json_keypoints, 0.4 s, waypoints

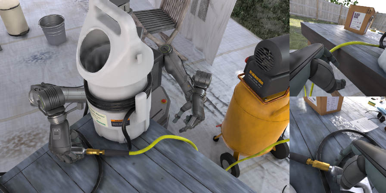R 408 -685 814, 13 32 -94, 57 -80 -19, 23, tips 9 29 147, 26 69 149, 6 71 148, -14 72 145, -31 72 130. L 591 -277 750, -28 -69 -67, -88 46 -10, 28, tips 18 -24 148, 18 -87 149, 7 -52 88, -11 -48 78, -25 -47 71. Camera 942 -898 1667, -46 51 -72, 74 67 0
{"right": {"points": [392.6, -723.2, 926.2, 395.6, -667.8, 817.7, 420.1, -701.6, 809.4], "thumb": [9.2, 29.2, 147.2], "index": [25.9, 68.6, 148.5], "middle": [5.7, 70.6, 148.5], "ring": [-13.9, 71.8, 144.7], "little": [-31.5, 71.7, 130.2]}, "left": {"points": [624.1, -193.8, 830.2, 569.6, -266.0, 747.8, 611.7, -287.6, 752.7], "thumb": [17.6, -24.3, 148.2], "index": [18.1, -87.2, 149.2], "middle": [7.3, -52.1, 88.1], "ring": [-11.5, -48.3, 78.2], "little": [-25.4, -46.6, 71.1]}}

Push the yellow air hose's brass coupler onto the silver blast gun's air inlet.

{"right": {"points": [399.5, -708.6, 924.3, 412.6, -656.1, 816.3, 426.8, -679.5, 810.3], "thumb": [21.5, 73.2, 130.2], "index": [23.6, 49.4, 140.3], "middle": [5.8, 60.8, 144.3], "ring": [-14.5, 66.0, 143.0], "little": [-31.9, 66.5, 129.0]}, "left": {"points": [624.1, -193.6, 830.3, 569.5, -265.8, 747.9, 611.7, -287.5, 752.8], "thumb": [17.5, -24.3, 148.3], "index": [18.2, -86.1, 148.9], "middle": [7.2, -52.2, 88.4], "ring": [-11.5, -48.3, 77.5], "little": [-24.8, -46.7, 70.5]}}
